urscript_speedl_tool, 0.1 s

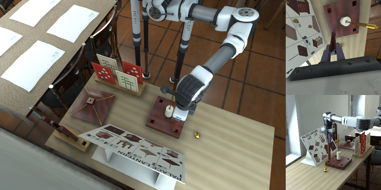R 132 696 284, 0 100 0, 39 0 92, 17. Base. Camera 929, -2 88 48, 100 3 0

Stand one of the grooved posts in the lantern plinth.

speedl(in_tool([-0.030, 0.014, 0.022, 0.00, 0.00, 0.00]), a=5)
rq_move(255)
set_base([0.000, 0.000, 0.00])
